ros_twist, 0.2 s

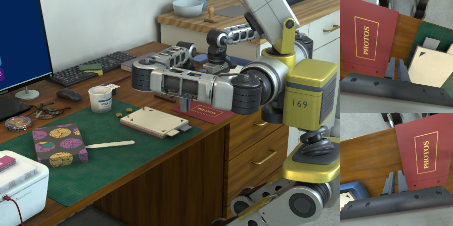R 345 -202 41, 0 1 -100, 15 99 1, 10. L 376 -23 41, 0 0 -100, 15 99 0, 10. Base. Camera -524 1561 843, 47 -78 -41, -86 -52 -1

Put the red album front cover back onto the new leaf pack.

right_twist: {linear: {x: -0.001, y: -0.002, z: -0.010}, angular: {x: -0.01, y: -0.01, z: 0.00}}
right_gripper: {position: 0.010}
left_twist: {linear: {x: 0.000, y: 0.002, z: -0.009}, angular: {x: 0.00, y: 0.00, z: 0.00}}
left_gripper: {position: 0.010}
cmd_vel: {linear: {x: 0.000, y: 0.000}, angular: {z: 0.00}}
